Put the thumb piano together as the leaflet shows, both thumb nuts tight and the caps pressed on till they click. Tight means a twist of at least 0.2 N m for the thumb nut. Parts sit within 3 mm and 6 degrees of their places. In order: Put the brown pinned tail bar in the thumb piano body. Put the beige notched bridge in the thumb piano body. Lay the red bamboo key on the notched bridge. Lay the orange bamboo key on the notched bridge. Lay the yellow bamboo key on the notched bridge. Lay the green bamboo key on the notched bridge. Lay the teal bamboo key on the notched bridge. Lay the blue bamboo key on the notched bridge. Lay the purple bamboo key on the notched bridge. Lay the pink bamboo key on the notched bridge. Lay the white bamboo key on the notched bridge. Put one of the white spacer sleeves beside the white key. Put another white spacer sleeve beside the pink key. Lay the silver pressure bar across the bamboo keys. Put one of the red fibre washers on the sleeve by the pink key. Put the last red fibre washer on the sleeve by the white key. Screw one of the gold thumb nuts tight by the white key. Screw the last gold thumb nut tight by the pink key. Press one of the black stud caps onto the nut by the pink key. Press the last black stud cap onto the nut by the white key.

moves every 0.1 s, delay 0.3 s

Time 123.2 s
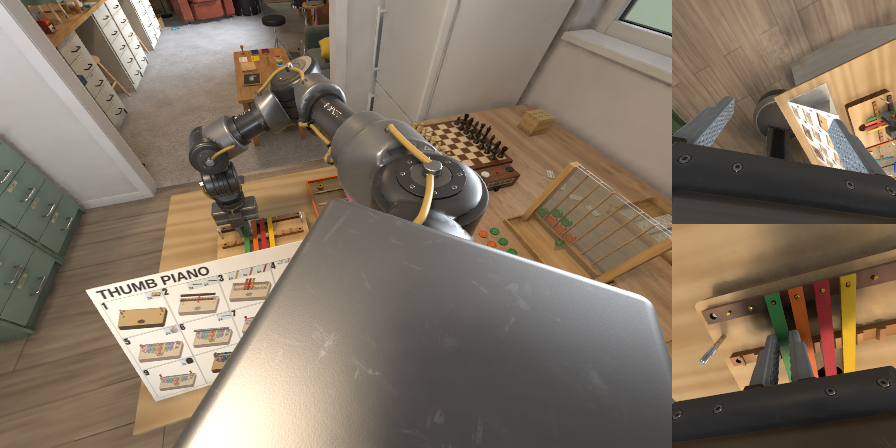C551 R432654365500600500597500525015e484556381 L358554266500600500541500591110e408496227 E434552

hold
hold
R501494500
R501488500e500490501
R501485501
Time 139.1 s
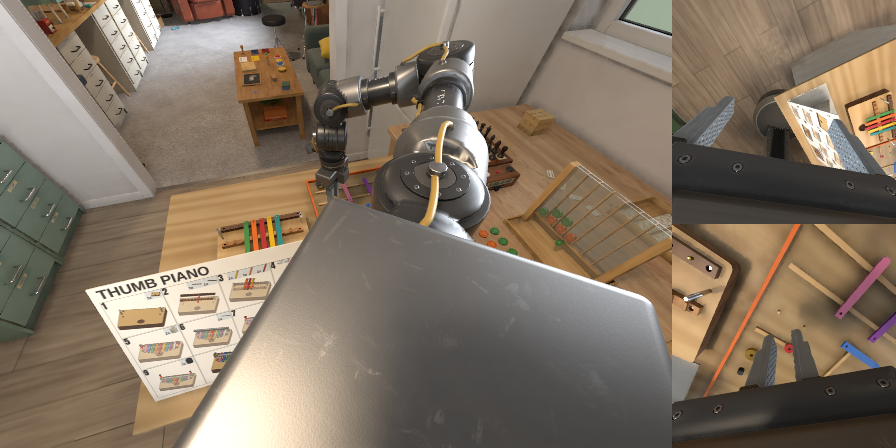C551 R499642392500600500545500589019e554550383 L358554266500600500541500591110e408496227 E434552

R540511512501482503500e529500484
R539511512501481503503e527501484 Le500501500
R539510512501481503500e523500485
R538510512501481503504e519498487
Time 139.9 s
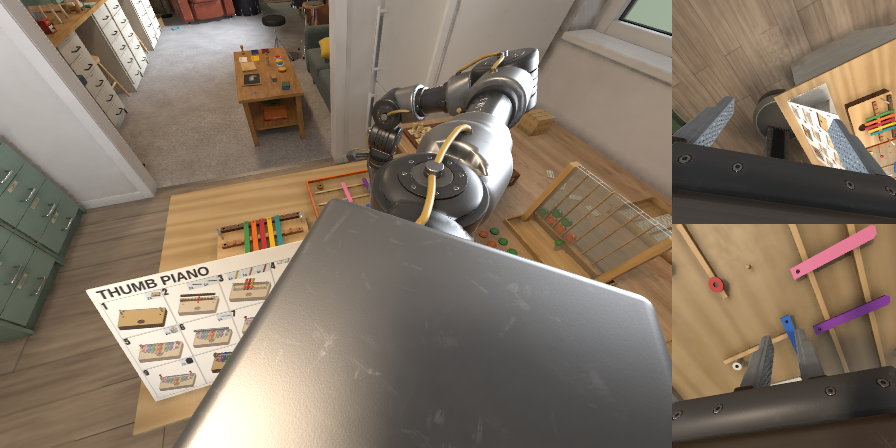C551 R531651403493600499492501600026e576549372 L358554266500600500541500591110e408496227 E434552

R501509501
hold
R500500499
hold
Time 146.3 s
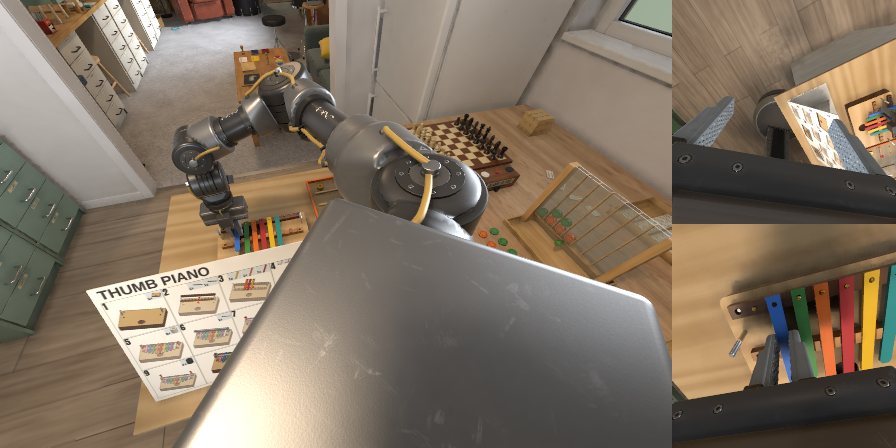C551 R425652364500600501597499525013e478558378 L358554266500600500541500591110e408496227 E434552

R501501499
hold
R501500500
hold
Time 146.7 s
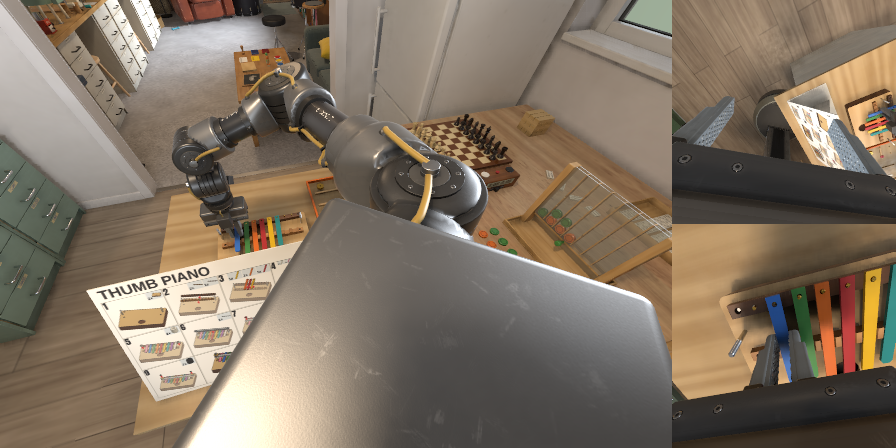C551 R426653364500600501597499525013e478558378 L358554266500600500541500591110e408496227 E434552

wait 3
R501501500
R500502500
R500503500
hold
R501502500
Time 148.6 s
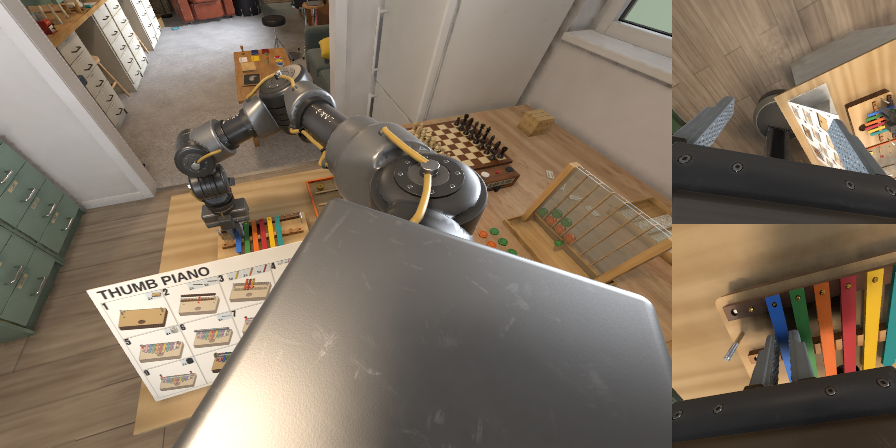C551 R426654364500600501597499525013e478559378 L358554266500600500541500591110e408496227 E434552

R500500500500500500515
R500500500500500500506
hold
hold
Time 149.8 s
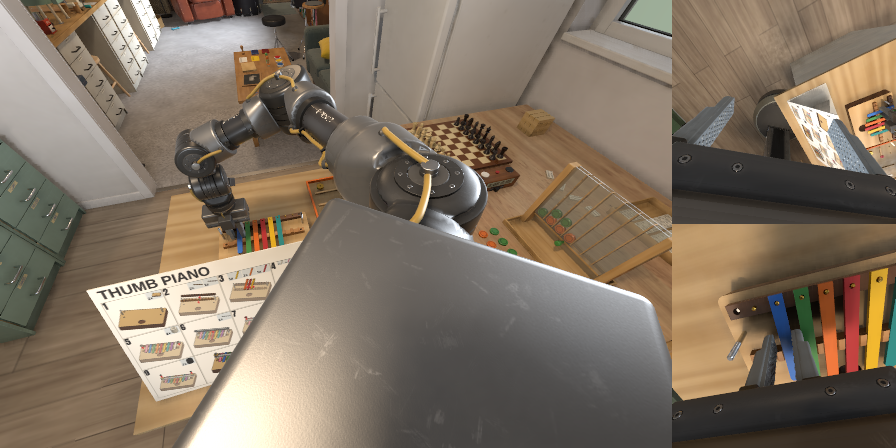C551 R426654364501600500597499525019e478559378 L358554266500600500541500591110e408496227 E434552

R500485499
R500485499
R500488500
R500492500
hold
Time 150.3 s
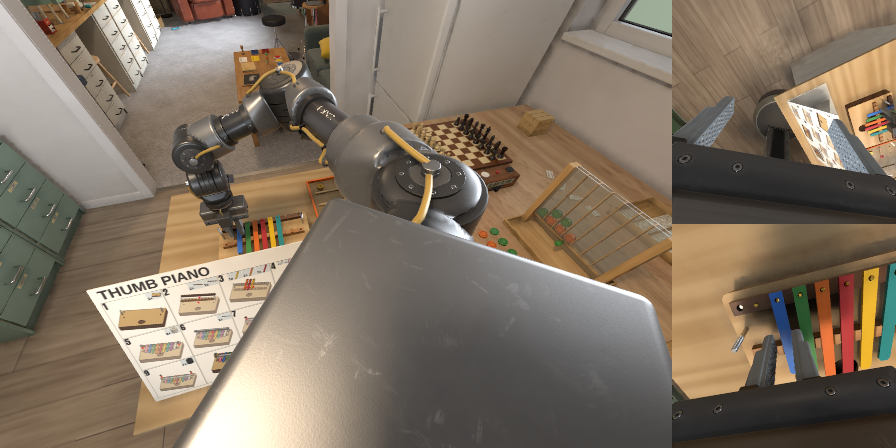C551 R426651363500600501597499525019e479557378 L358554266500600500541500591110e408496227 E434552

hold
hold
R505496503500504500500
R510493506500509500500e512493506
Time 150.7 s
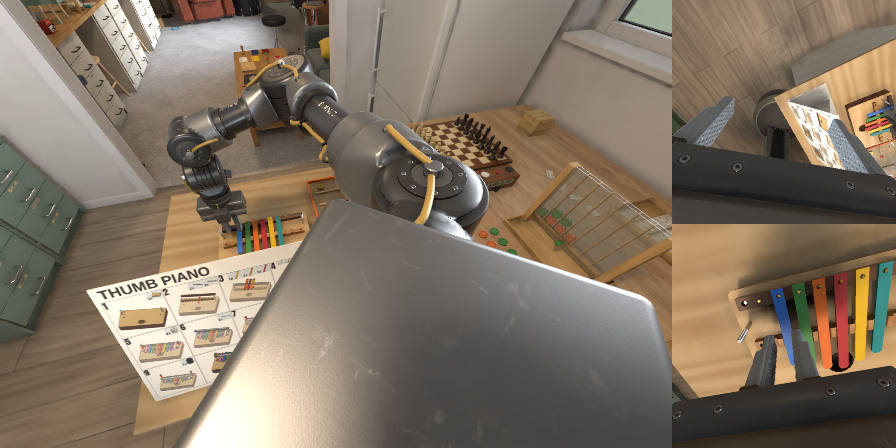C551 R426647363500600500597500525019e479555379 L358554266500600500541500591110e408496227 E434552

R515490509500514500500e516491508 Le500500500
R518489511500518500500e519489508
R519489513500519500500e521488509 Le498498499
R520493512500519500500e522492508
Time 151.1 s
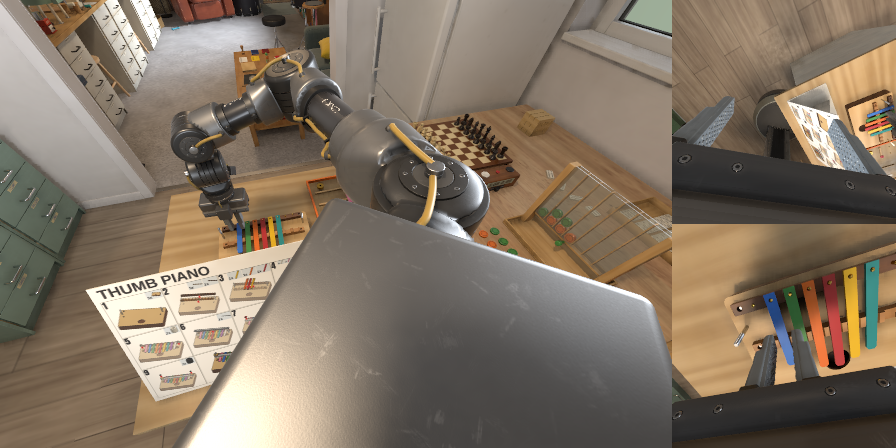C551 R429644365500600500599500517019e481553380 L358554266500600500541500591110e408496227 E434552

R521496512499519500500e523497509
R522496514499519500500
R523498515500519500500
R522498514500519500500
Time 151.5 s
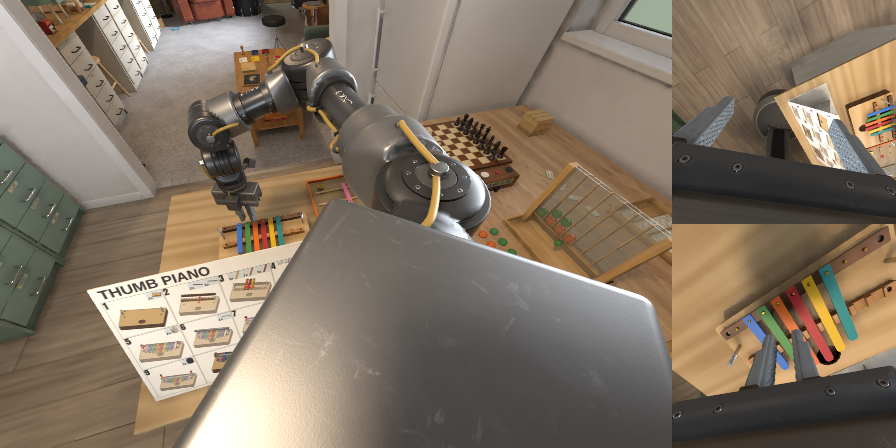C551 R437642370500600500599500490019e490550383 L358555266500600500541500591110e408497227 E434552

R523500514500519499500
R522501514500519499500
R521502514500519500500
R521502515500519500500
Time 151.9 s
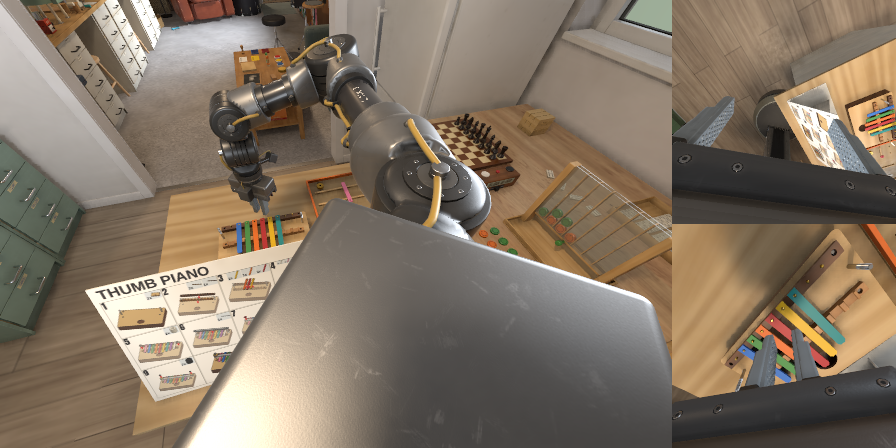C551 R446640376500600500593500463019e500549386 L358554266500600500541500591110e408496227 E434552

R522502515500519500500
R521501514500519500500
R522501514500519500500
R523500514500519500500
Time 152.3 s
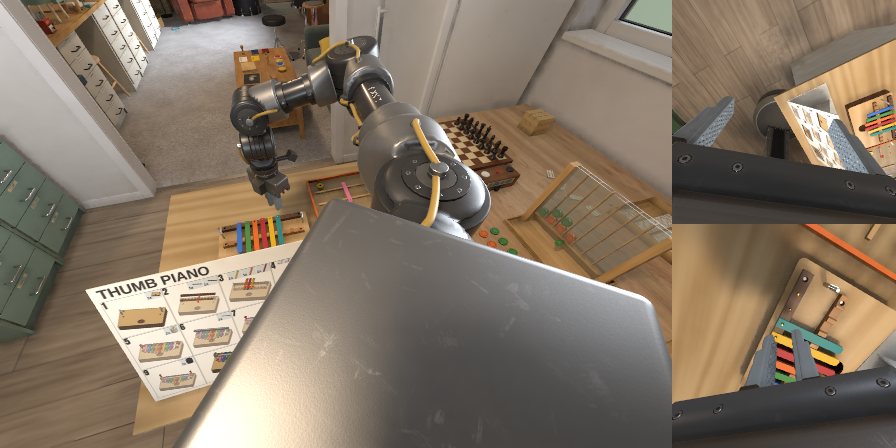C551 R455641382500600500579500439019e510550388 L358554266500600500541500591110e408496227 E434552

R523501514500519500500
R522501514500519500500
R522501514500519500500
R522501514500519500500e519497499
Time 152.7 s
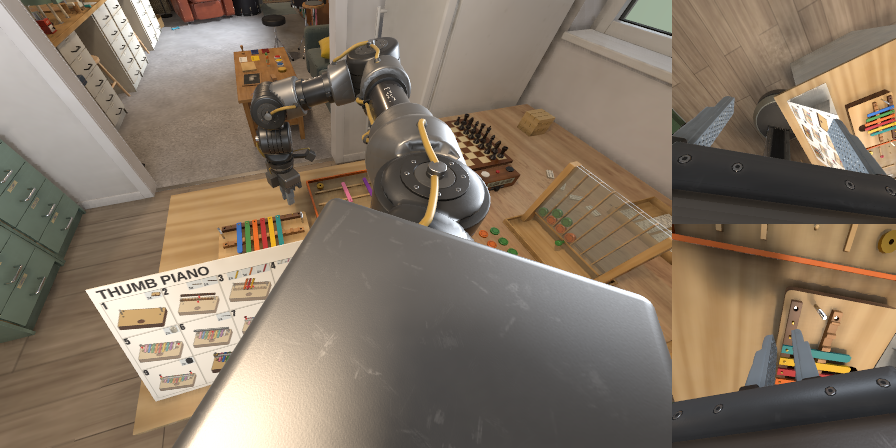C551 R463641388500600499562500421019e519551389 L358554266500600500541500591110e408496227 E434552

R522502513501519500500
R523502512501519499500
R523503511500519499500
R522502512500519500504
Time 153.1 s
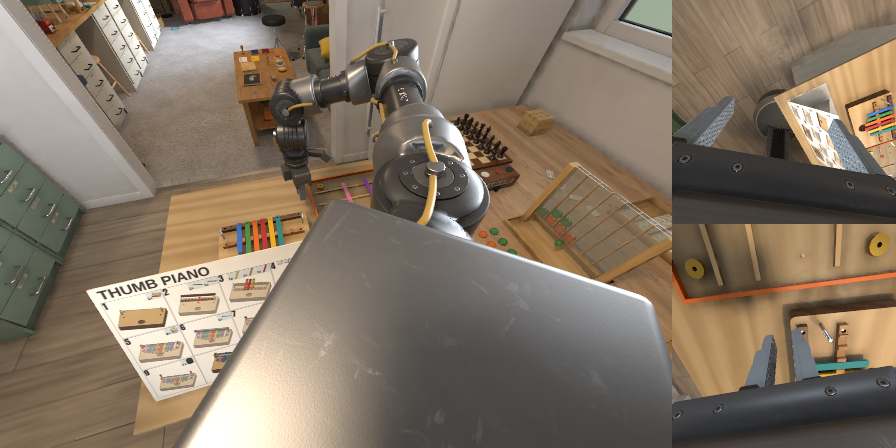C551 R473643394500600499534500406019e528552388 L358555266500600500541500591110e408497227 E434552

R522503512500519500500
R522503512500518500500
R522503512500519500500
R522504512500519500500
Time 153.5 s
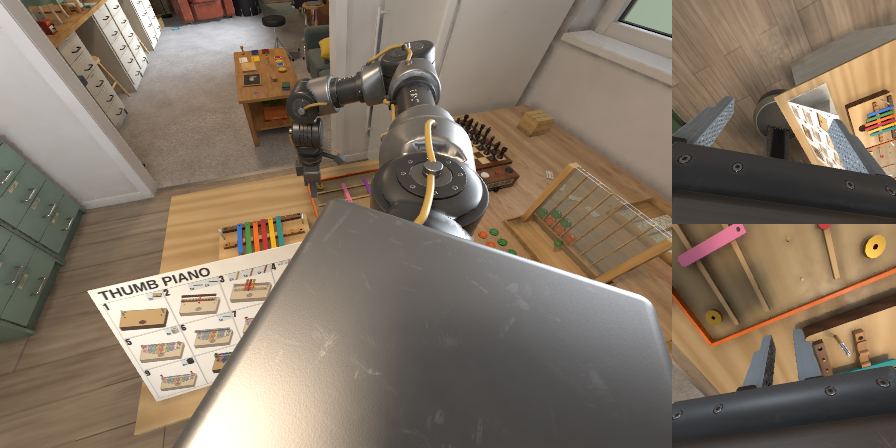C551 R483644400500600500506500400023e536551388 L358555266500600500541500591110e407497226 E434552

R523505512500519500500
R524506512500519500500
R524505513500519500500
R523504513500519500504
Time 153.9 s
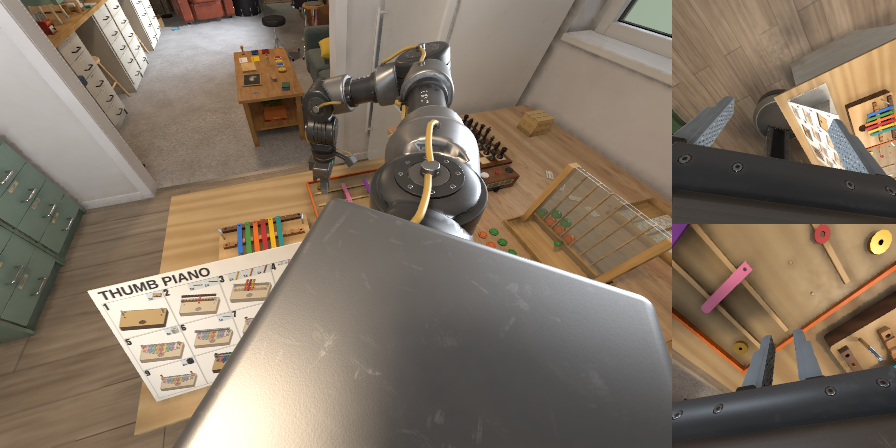C551 R492646405500600500479500402023e543551387 L358555266500600500541500591110e407497226 E434552

R522504513501519500500
R523505512501519500500
R524505512500519500500
R523505512500519500500
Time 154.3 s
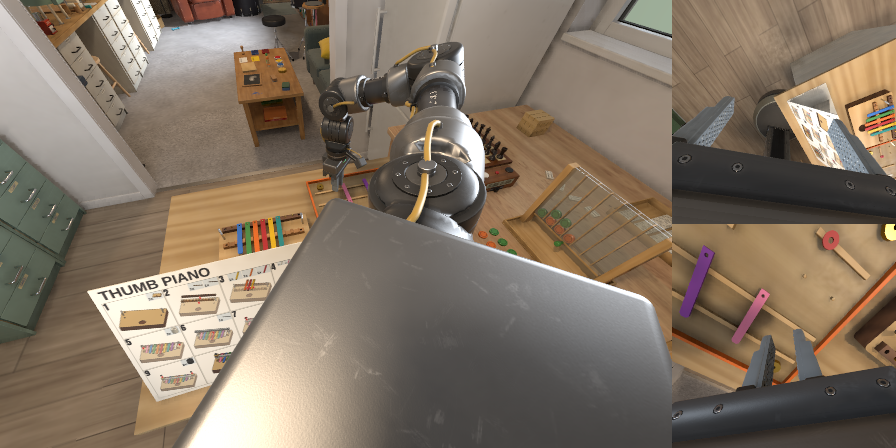C551 R501648409500600499456499410023e549551385 L358555266500600500541500591110e407497226 E434552

R523504512500519500500
R523504511500519500500
R524504512500519500500
R524504513500519500500e509503497
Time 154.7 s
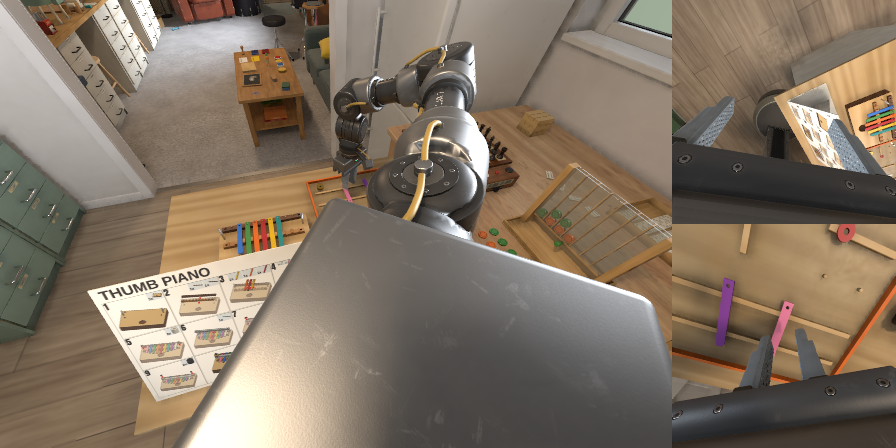C551 R512650415500600500430500428027e553551383 L358555266500600500541500591110e407497226 E434552

R524505512500518500500
R523506511500518500505
R521507511501517500500
R519509509501516500500
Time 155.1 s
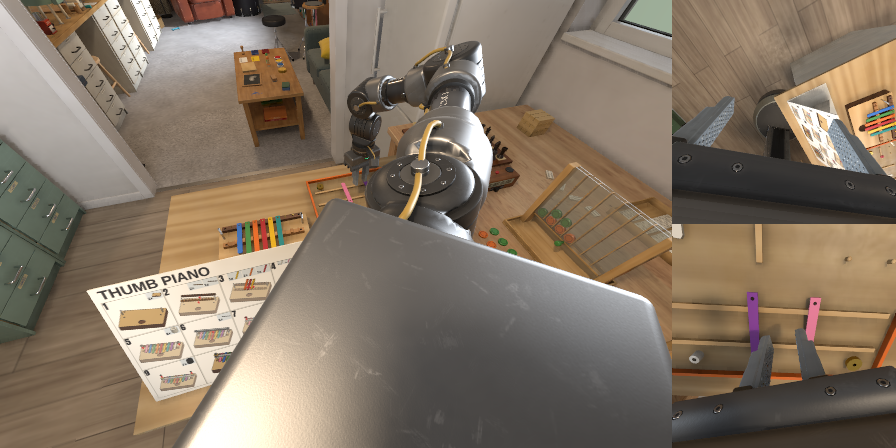C551 R521651420500600500415500447027e557550382 L357554266500600500541500591110e408497227 E434552

R512512506500510500497
R505513502500504500500
R502510500
hold
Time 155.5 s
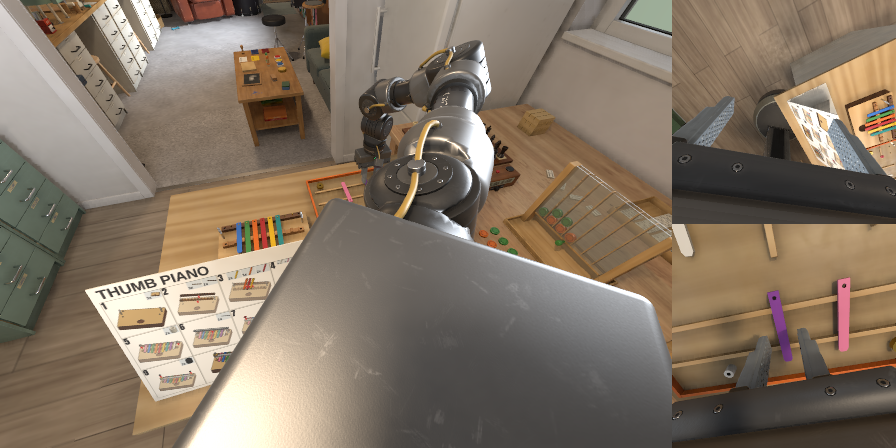C551 R530654425500600500404500472032e558550382 L358554266500600500541500591110e408496227 E434552

hold
hold
hold
hold
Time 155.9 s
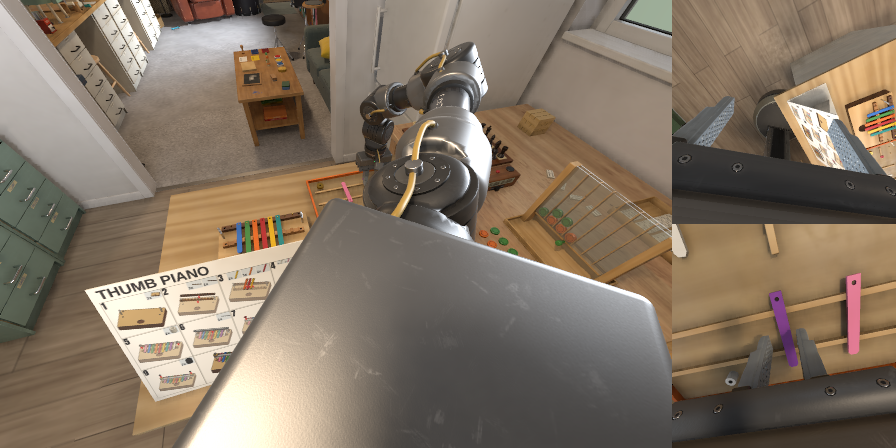C551 R531658425500600500404500473029e557551382 L358554266500600500541500591110e408496227 E434552

R499503501500500500503
R499506501500500500496
R498509501
R498510501500499500493
R499510500
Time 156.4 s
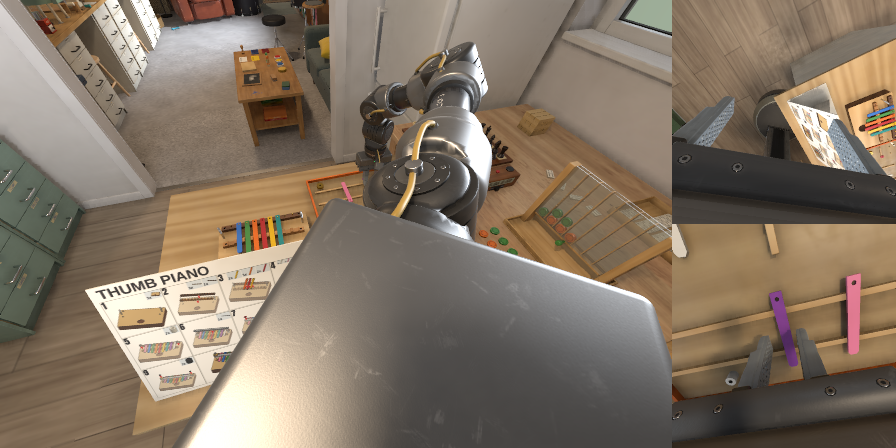C551 R531658425500600500404500473029e556552382 L358554266500600500541500591110e408496227 E434552

R500508500
R500506500
R500504499
R500502499
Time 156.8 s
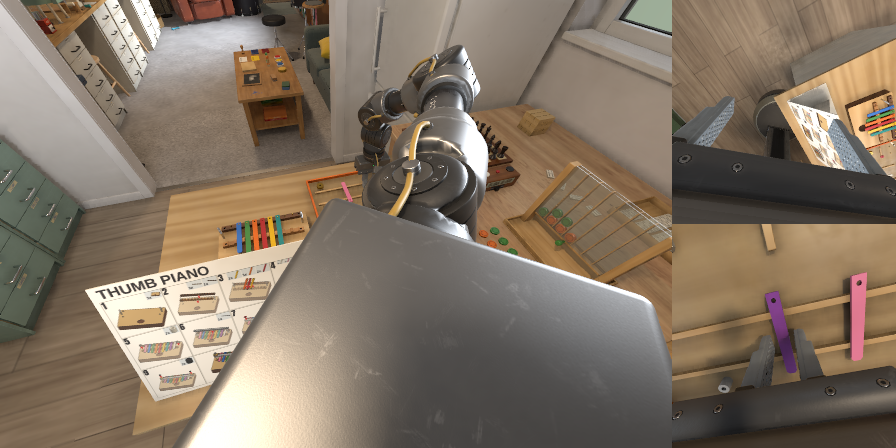C551 R530662426500600500404500472024e553553383 L358554266500600500541500591110e408496227 E434552

hold
hold
R500500500500500500494
R500499500
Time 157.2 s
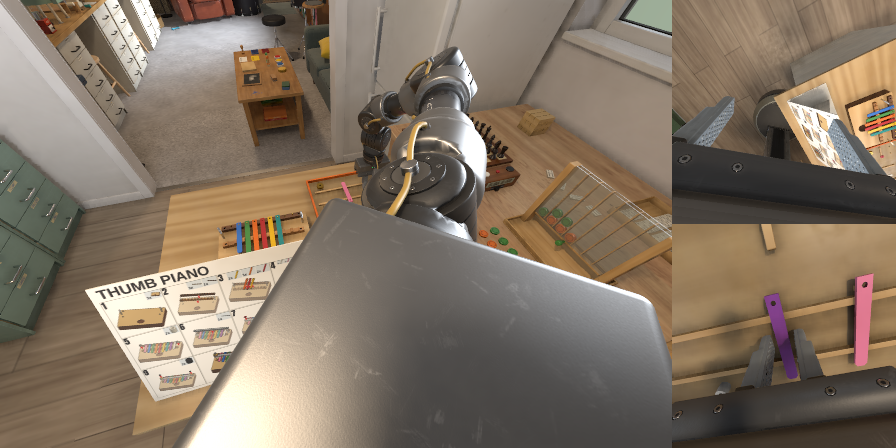C551 R530664425500600500404500472024e552554384 L358554266500600500541500591110e408496227 E434552

hold
R500499500500500500505
hold
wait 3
R500500499
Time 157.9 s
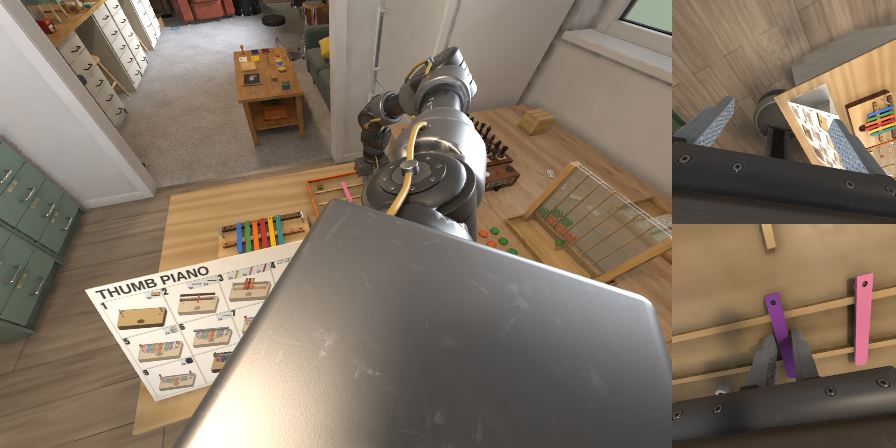C551 R530664426500600500404500472019e552554384 L358554266500600500541500591110e408496227 E434552

hold
hold
hold
R500500500500500500481
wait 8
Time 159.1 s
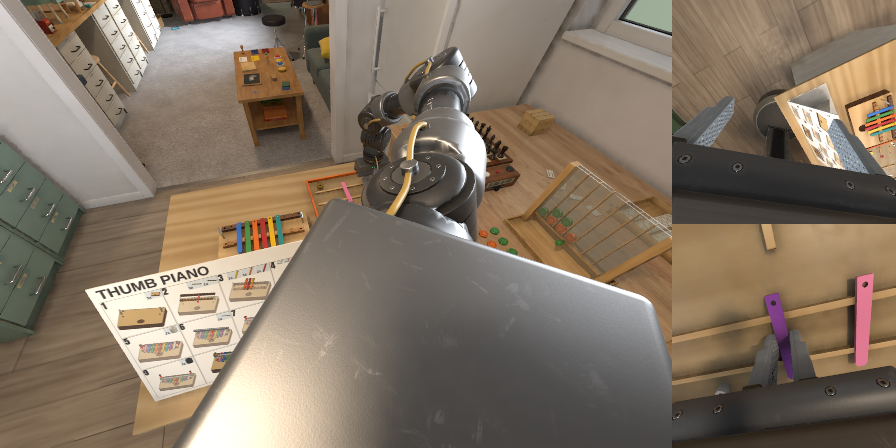C551 R530664425500600500404500472013e552554384 L358554266500600500541500591110e408496227 E434552

hold
R500489499
R499479499500499500500
R495473496500494500500
R489474492500487500500
R486480490500483500500
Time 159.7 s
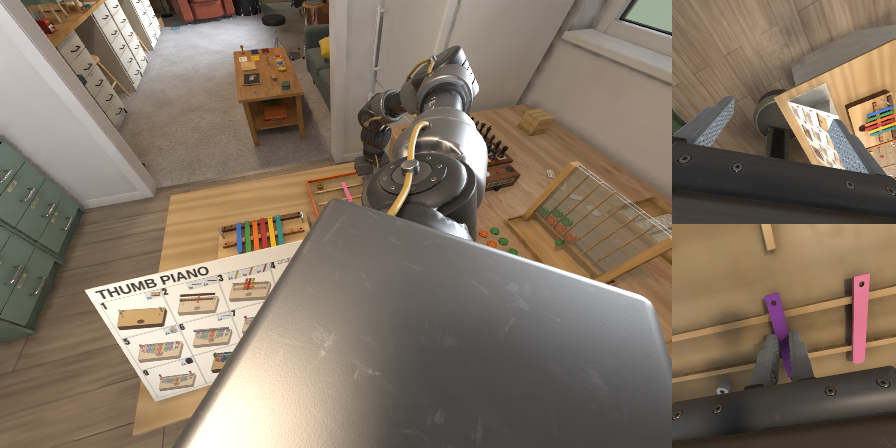C551 R530663425500600500404500472013e553553383 L358554266500600500541500591110e408496227 E434552

R484488490500481500500
R484492490500481500500
R484493490500481499500
R484494489500481500500
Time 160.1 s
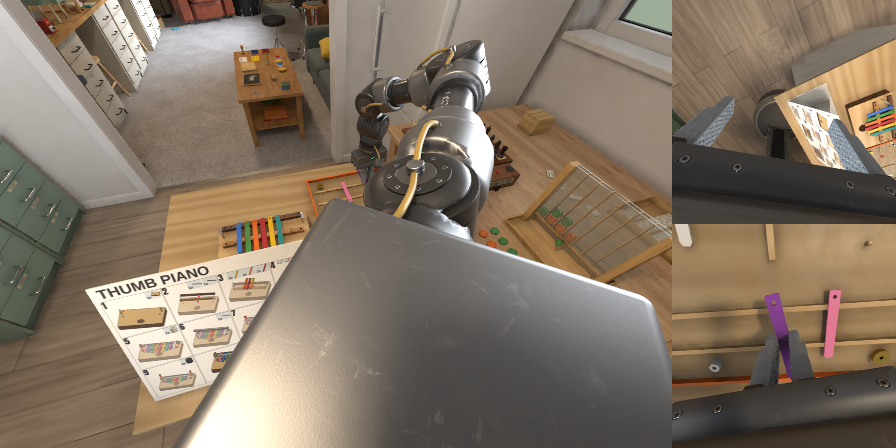C551 R526652422500600500411500455013e558550382 L358554266500600500541500591110e408496227 E434552

R483495489499481500500
R484495489499481500500
R484495488500481500500
R485495489500482500500
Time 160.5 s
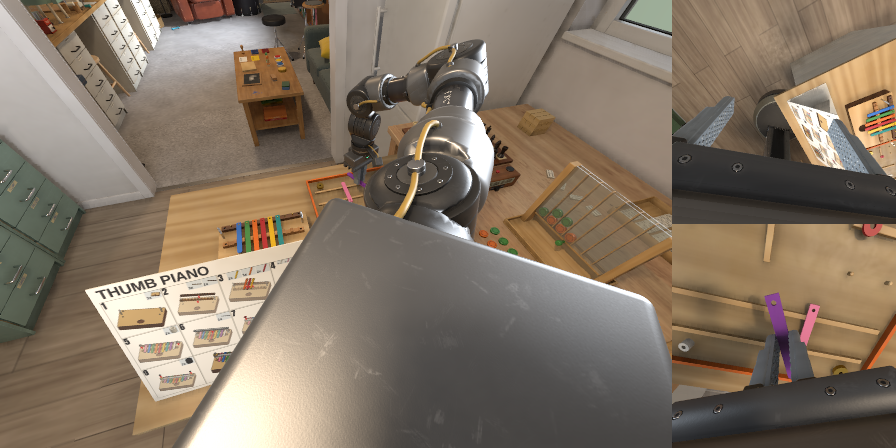C551 R519650418500600500427500432013e558550382 L358554266500600500541500591110e408496227 E434552

R485494489500481500500
R485494489500481500500
R483494489500481500500
R483495489499481500500
